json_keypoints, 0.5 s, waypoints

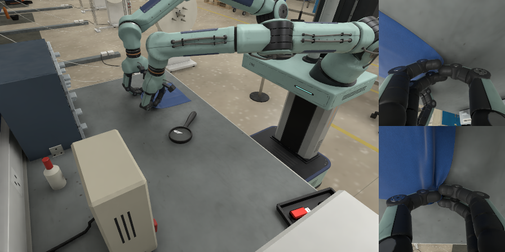R 757 -299 1, 0 0 -100, 100 -4 0, 0, tips 0 -13 157, 15 2 158, -15 2 158. L 765 -152 14, 9 -29 -95, 81 57 -9, 0, tips 0 4 156, 15 -10 157, -15 2 158. Camera 1046 613 532, -41 -67 -61, -85 52 1
{"right": {"points": [756.9, -299.6, 120.5, 747.1, -298.9, 0.5, 767.0, -299.7, 0.6], "thumb": [0.0, -13.0, 156.5], "index": [15.2, 1.8, 158.4], "middle": [-15.2, 1.5, 158.3]}, "left": {"points": [753.2, -117.3, 128.5, 772.6, -146.4, 13.3, 756.4, -157.9, 15.2], "thumb": [0.0, 4.0, 156.5], "index": [15.2, -9.6, 156.9], "middle": [-15.2, 1.7, 157.7]}}

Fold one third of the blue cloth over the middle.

{"right": {"points": [758.8, -299.0, 136.7, 750.2, -298.5, 16.6, 770.2, -299.1, 16.9], "thumb": [0.0, 2.8, 147.4], "index": [15.2, -11.2, 150.8], "middle": [-15.2, -10.0, 151.3]}, "left": {"points": [747.4, -118.1, 144.0, 771.2, -146.8, 29.5, 754.5, -158.5, 30.7], "thumb": [0.0, -8.9, 146.3], "index": [15.2, 0.2, 152.2], "middle": [-15.2, 11.4, 150.2]}}
